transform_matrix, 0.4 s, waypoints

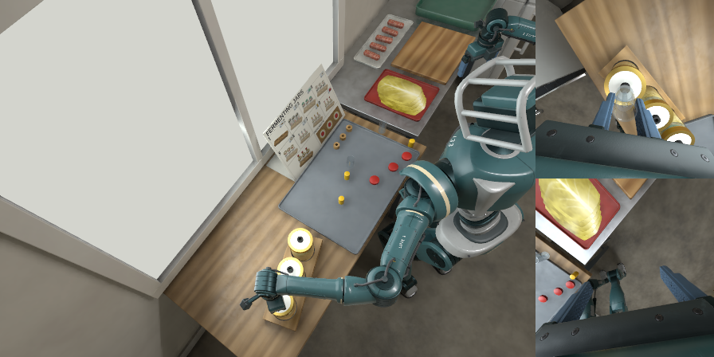R 379 -335 285, 0 0 -100, -17 -99 0, 110. L 57 746 219, 0 0 -100, 97 -25 0, 32. Base. Camera -214 710 1400, 49 -11 -87, -49 -86 -16
right matrix: 0.985 -0.170 0.002 0.379 -0.170 -0.985 0.002 -0.335 0.002 -0.002 -1.000 0.285; gripper: 0.110
left matrix: 0.250 0.968 0.000 0.057 0.968 -0.250 0.001 0.746 0.002 0.000 -1.000 0.219; gripper: 0.032
base: 0.000 0.000 0.000

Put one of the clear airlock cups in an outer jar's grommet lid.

left matrix: 0.250 0.968 0.001 0.057 0.968 -0.250 0.002 0.746 0.002 0.000 -1.000 0.211; gripper: 0.024
